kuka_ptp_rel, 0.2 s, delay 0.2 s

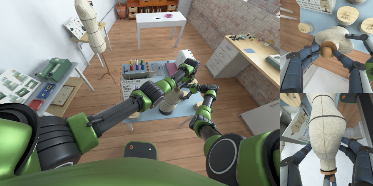R joints 31 29 59 64 -87 155, 588 -316 354, -17 80 -57, -98 -20 0, 72, tips 0 -46 146, 12 46 147, -12 40 147. L joints -44 63 29 10 -72 153, 581 -268 453, -11 28 -95, 33 -89 -30, 36, tips 0 27 145, 12 -27 146, -12 -26 146. Torso joints 845. Base. Camera 104 3 1096, 52 5 -85, 9 -100 0

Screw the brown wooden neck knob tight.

R: GRIP(57.1)
L: PTP_REL {A1 0.03, A2 -0.08, A3 0.16, A4 0.00, A5 -0.08, A6 -0.02}
L: GRIP(29.7)
L: SET_thumb({thumb_x 0.0, thumb_y -1.2, thumb_z -0.3})
L: SET_index({index_x 0.0, index_y 1.0, index_z 0.2})
